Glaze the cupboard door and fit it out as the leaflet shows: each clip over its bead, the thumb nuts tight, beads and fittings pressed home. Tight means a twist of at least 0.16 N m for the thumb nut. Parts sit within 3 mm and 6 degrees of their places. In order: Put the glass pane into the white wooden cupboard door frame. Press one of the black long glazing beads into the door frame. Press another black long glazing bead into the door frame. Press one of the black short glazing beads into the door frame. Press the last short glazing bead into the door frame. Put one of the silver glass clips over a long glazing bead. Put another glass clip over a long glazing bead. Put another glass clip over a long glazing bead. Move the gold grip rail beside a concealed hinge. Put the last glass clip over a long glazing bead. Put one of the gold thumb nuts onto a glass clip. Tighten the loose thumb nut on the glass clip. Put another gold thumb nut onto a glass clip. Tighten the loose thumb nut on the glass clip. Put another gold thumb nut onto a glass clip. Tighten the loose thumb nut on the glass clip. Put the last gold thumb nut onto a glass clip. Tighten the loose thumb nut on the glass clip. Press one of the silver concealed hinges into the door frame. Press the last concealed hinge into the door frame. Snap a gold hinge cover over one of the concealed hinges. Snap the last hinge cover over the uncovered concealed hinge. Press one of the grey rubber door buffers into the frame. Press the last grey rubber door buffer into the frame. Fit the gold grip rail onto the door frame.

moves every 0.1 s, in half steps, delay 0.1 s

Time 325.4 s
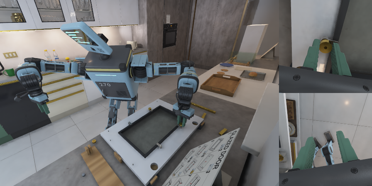C527 R343613417500600500411500546040e303552483 L557636399500600500438500579022e582570471

L500504500500564500500
L500502500500576500500
L500504500500582500500
L500502498500582500500
L500502498500580500500
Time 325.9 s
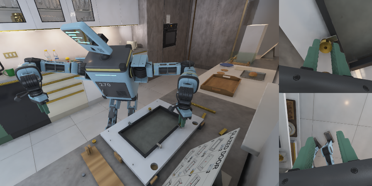C527 R343613417500600500411500546040e303552483 L557636399500600500498500600022e582570471

L500504498500580500500
L500504500500580500500
L500502500500580500500
L500500500500578500500
L500500500500580500500
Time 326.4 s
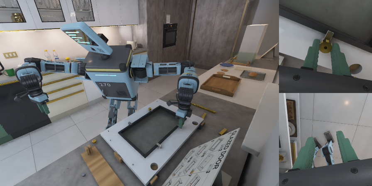C527 R343613417500600500411500546040e303552483 L557636398500600500566500575022e582570470

L500502500500580500500
L500502500500578500500
L500502500500580500500
L500504500500580500500
L500504500500578500500
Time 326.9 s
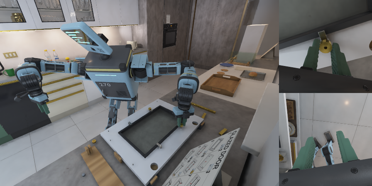C527 R343613417500600500411500546040e303552483 L557637398500600500599500510022e582569470

L500504500500578500500
L500502500500580500500
L500504500500580500500
L500504502500580500500
L500504502500580500500
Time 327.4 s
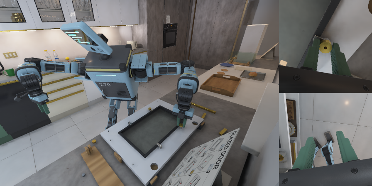C527 R343613417500600500411500546040e303552483 L557637398500600500580500441022e582569470

L500502502500580500500
L498504502500580500500
L498504502500580500500
L498502502500578500500
L498502502502580500500
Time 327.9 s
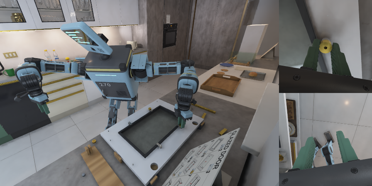C527 R343613417500600500411500546040e303552483 L557637398500600500519500402022e582568470

L498504502502580500500
L498504502500580500500
L500502502500580500500
L500502504502580500500
L500504504502578500500
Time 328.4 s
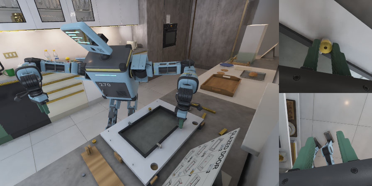C527 R343613417500600500411500546040e303552483 L557637398500600500447500415022e582568470

L500504504502578500500
L500502504502578500500
L500504504502574500500
L500504504502558500500
L500502504502540500500
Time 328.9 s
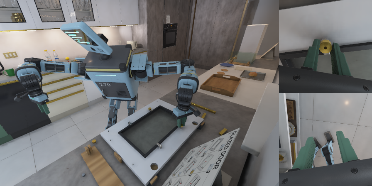C527 R343613417500600500411500546040e303552483 L557637398500600500405500469022e582567470

L500502504502520500500
hold
hold
hold
L500502502502500500515
L500502502502500500509
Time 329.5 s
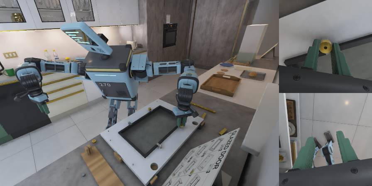C527 R343613417500600500411500546040e303552483 L557637398500600500402500482022e582567470

hold
L500500500500498500500
hold
hold
hold
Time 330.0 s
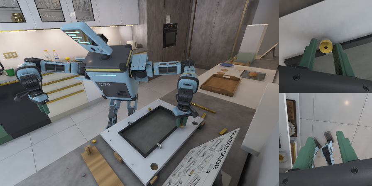C527 R343613417500600500411500546040e303552483 L557637399500600500402500482031e582567470

hold
L500500498500478500500
L500498498500454500500
L500498498500428500500
L500498500500408500500
L498498500500398500500
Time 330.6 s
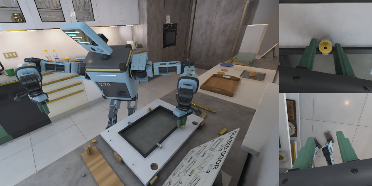C527 R343613417500600500411500546040e303552483 L557637398500600500417500445031e582567470

L498498500500396500500
L500500498500396500500
L502500498500398500500
L500500500500396500500e500506500
L500500502500396500500e500506500
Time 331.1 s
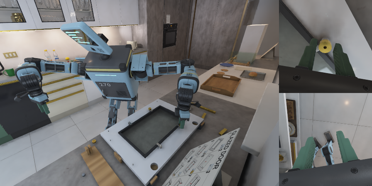C527 R343613417500600500411500546040e303552483 L557637398500600500498500400031e582567469

L500498500500396500500e500504500
L500498500500396500500
L500502500500396500500
L500500500500396500500
L500500500500398500500
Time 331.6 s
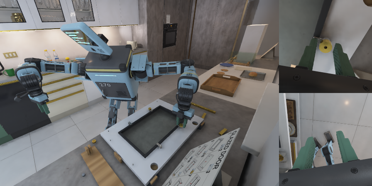C527 R343613417500600500411500546040e303552483 L557637398500600500581500442031e582567470

L500500500500398500500
L500500500500396500500
L498500500500396500500
L498500500500398500500
L500500500502396500500e502506500
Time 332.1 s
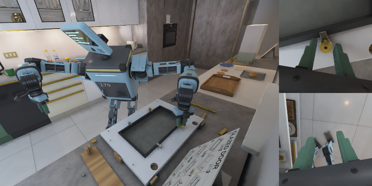C527 R343613417500600500411500546040e303552483 L557637398500600500594500533031e582567470

L500498500502396500500e500508498
L500500500500396498500e500502500
L500502504500396498500e500500502
L502498500500396500500
L500502500500396500500
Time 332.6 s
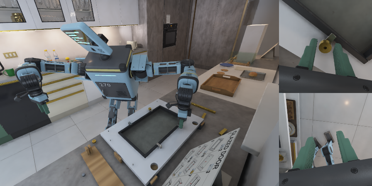C527 R343613417500600500411500546040e303552483 L557637399500600500527500596031e582567470

L500502500500398500500
L500500500500408500500
L500500500500420500500
L500500500500440500500
L500500500500462500500
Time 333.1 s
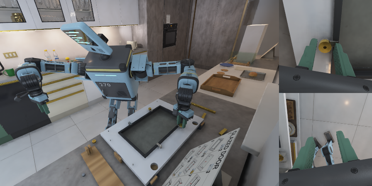C527 R343613417500600500411500546040e303552483 L557637399500600500446500584031e582567470

L500500500500480500500
hold
hold
L500500500500502500497
hold
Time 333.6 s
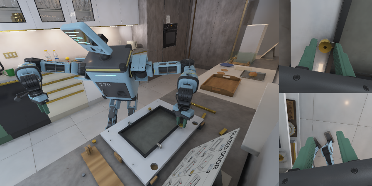C527 R343613417500600500411500546040e303552483 L557637399500600500436500576029e582567470

L500500500500500500497
hold
L500500500500500500497
hold
L500500500500500500497
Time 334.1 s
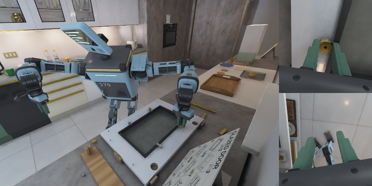C527 R343613417500600500411500546040e303552483 L557637398500600500436500577022e582567470

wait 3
L500500500500522500500
L500500500500548500500
L500500500500576500500
L498500500500596500500e500506498
L498500500500606500500e500508498
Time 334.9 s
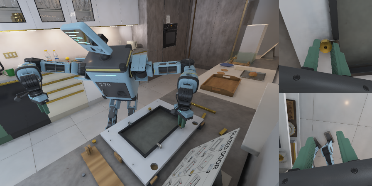C527 R343613417500600500411500546040e303552483 L557637398500600500473500596021e582567470

L498500500500606500500
L500500500500608500500
L500500500500608500497
L500500500500608500500
L500500500500608500500
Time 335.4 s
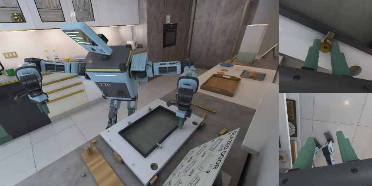C527 R343613417500600500411500546040e303552483 L557637398500600500566500575021e582567470

L498500500500608500500
L498500500500606500500
L498500500502606500500
L500500500502606500500e502508500
L500500500500608500500
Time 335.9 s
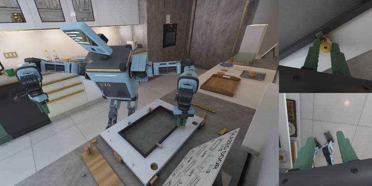C527 R343613417500600500411500546040e303552483 L557637398500600500599500486021e582567470

L500500500500608500500
L500500500500608500500
L500500500500606502500
L500500500500606502500
L500500500500608500500
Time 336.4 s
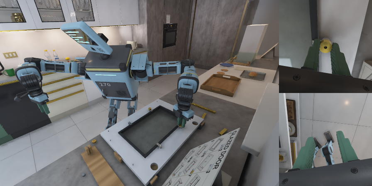C527 R343613417500600500411500546040e303552483 L557637398500600500542500409021e582567470

L500500500500608500500
L500500500500608500500
L500500500500608500500e500506500
L500500500500608500500e500508500
L500500500500606500500
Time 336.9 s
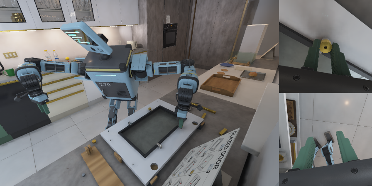C527 R343614417500600500411500546040e303552483 L557637398500600500446500416021e582567470

L500500500500606500500
L500500500500596500500
L500500500500582500500
L500500500500562500500
L500500500500540500500
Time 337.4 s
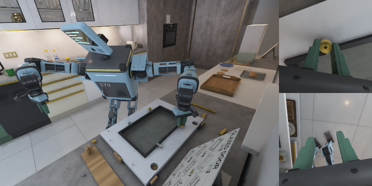C527 R343613417500600500411500546040e303552483 L557637398500600500401500487021e582567470

L500500500500520500500
L500500500500506500510
hold
hold
hold
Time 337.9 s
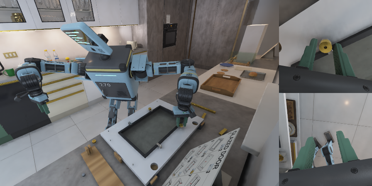C527 R343613417500600500411500546040e303552483 L557637398500600500400500500031e582567470

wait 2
L500500500500478500500
L500500500500452500500
L500500500500426500500
L498500500500404500500
L498500500500396500500
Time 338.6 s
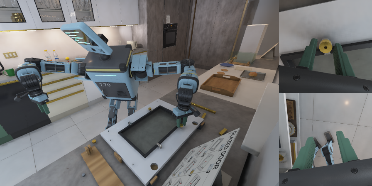C527 R343613417500600500411500546040e303552483 L557637398500600500409500459031e582567470

L500500500500394500500e500506498
L500500500500394500500e502506502
L500500500500392500500e500504500
L500500500500392500500
L500502502500394500500
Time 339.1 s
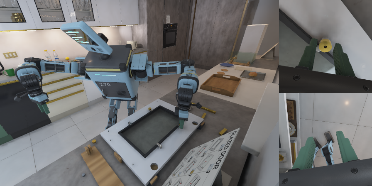C527 R343614417500600500411500546040e303552483 L557637398500600500485500401031e582568470

L502498500500394500500
L502500500500392500500
L500500498500392500500
L500500500500392500500
L498500500500394500500
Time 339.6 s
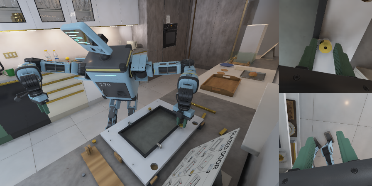C527 R343613417500600500411500546040e303552483 L557637398500600500575500433031e582567470

L498500500500394500500
L500502500500392500500e500506498
L500500500500392500500e500506500
L500498500500392500500e500504500
L500500502500394500500
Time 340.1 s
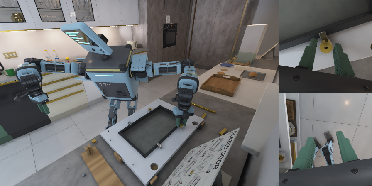C527 R343613417500600500411500546040e303552483 L557637398500600500596500526031e582567470

L500500500500392498500
L500500500502392500500
L498500500500392500500
L500500500500394500500
L500500500500394500500
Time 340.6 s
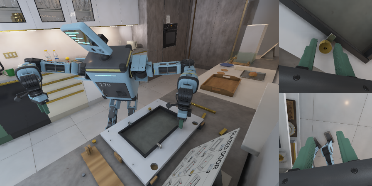C527 R343613417500600500411500546040e303552483 L557637399500600500530500595031e582567470

L500500500500394500500
L500500500500404500500
L500500500500418500500
L500500500500438500500e502508500
L500500500500460500500
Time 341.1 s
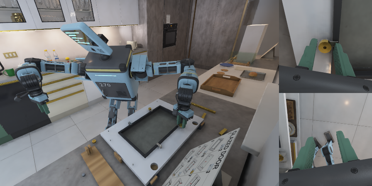C527 R343613417500600500411500546040e303552483 L557637399500600500447500585031e582566470

L500498498500480500500
hold
hold
L500500500500500500497
hold
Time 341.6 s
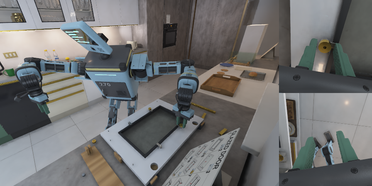C527 R343613417500600500411500546040e303551483 L557637398500600500436500577031e582568470

L500500500500500500497
hold
L500500500500500500497
hold
L500500502500500500497
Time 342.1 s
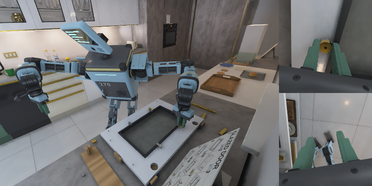C527 R343613417500600500411500546040e303551483 L557637398500600500436500576022e582568470

hold
hold
hold
L500500502500524500500
L498500500500550500500
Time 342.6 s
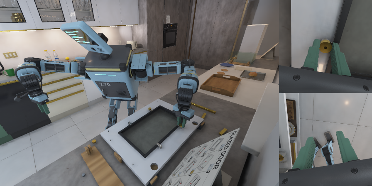C527 R343613417500600500411500546040e303551483 L557637398500600500437500578021e582567470

L498500500502576500500
L500500502502594500500
L500500502500606500500
L500500500500608500500
L500500500500606500500
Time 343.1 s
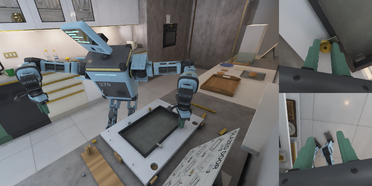C527 R343613417500600500411500546040e303551483 L557637398500600500512500599021e582567470

L500500500500606500500
L500500500500608500500
L500500500500608500500
L500500500500608500500e500506502
L500502500500610500500
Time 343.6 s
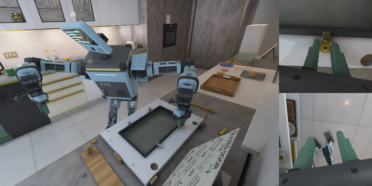C527 R343613417500600500411500546040e303551483 L557637399500600500590500544021e582567470

L498502500500608502500
L498502500500608502500
L498502498500608500500
L498502498500608500500
L498502498500608500500
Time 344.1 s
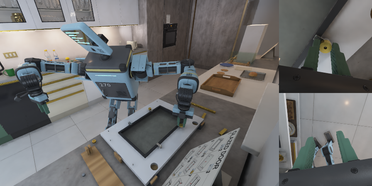C527 R343613417500600500411500546040e303552483 L557637399500600500585500448021e582567470

L498502500500608502500
L498502500500608502500
L498502500500606500500e502508500
L498502500500606500500
L498502500500608502500
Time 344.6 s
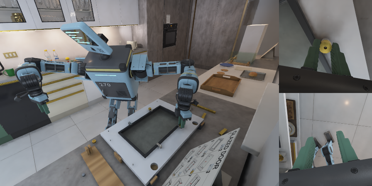C527 R343613417500600500411500546040e303552483 L557637398501600500503500400021e582567470

L496502500502608502500
L496500500502608500500
L496500500500608500500
L498500500500606502500
L498500502500596502500
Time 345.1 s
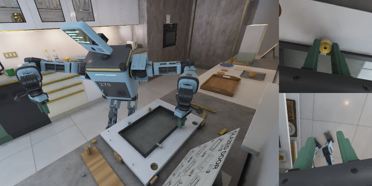C527 R343613417500600500411500546040e303552483 L557637398500600500417500444021e582567470

L498500502500584500500
L498500502500562500500
L498500502500542500500
L498500502500520500500
L498500502502506500510
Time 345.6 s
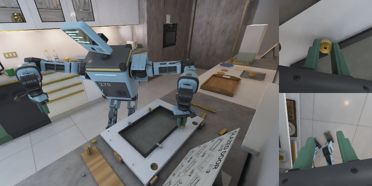C527 R343613417500600500411500546040e303552483 L557637398500600500400500500021e582567470

hold
hold
hold
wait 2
L500500500500478500500
L500500500500452500500
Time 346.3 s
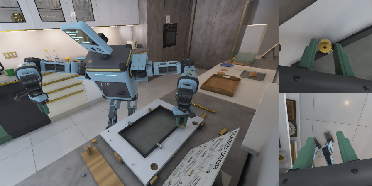C527 R343613417500600500411500546040e303552483 L557637398500600501400500501031e582567469

L500500500500424500500e500506500
L500500500500404500500e500506502
L500500500500396500500e500502502
L500498500498392500500e500498502
L500500500500392500500
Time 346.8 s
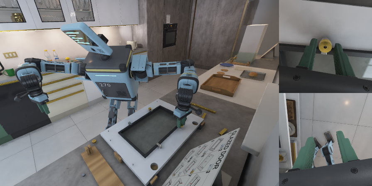C527 R343613417500600500411500546040e303552483 L557637398500600501424500435031e582568470

L500500500500394500500
L500502500500392500500
L502500500500392500500
L500500500500392500500
L500500498500394500500
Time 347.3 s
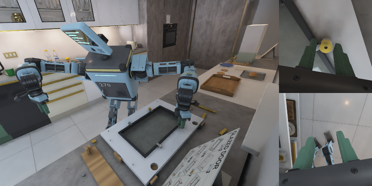C527 R343613417500600500411500546040e303552483 L557637399500600500514500401031e582567470

L500500500500392500500
L498500500500392500500e502506502
L498500500500394500500
L500500498500394500500
L502502502502392498500
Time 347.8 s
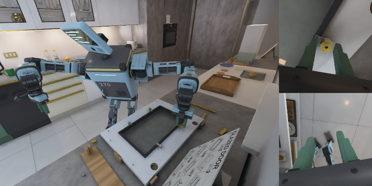C527 R343613417500600500411500546040e303552483 L556637398499600500591500458031e582568470

L500498500500392498500
L500500500500394500500
L500500500500392500500
L500500500500392500500
L500500500500392500500
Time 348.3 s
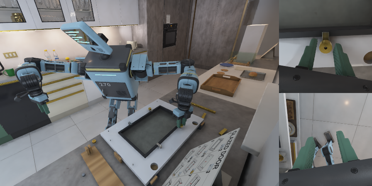C527 R343613417500600500411500546040e303552483 L557637398500600500584500554031e582567470

L500500500500392500500
L500498500500392500500e500506500
L500500500500392500500
L500500500500396500500
L500500500500404500500
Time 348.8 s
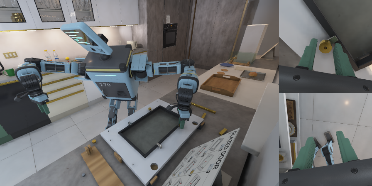C527 R343613417500600500411500546040e303552483 L557637398500600500500500600031e582567470

L500500500500418500500
L500500500500440500500
L500500500500460500500
L500500500500480500500
hold
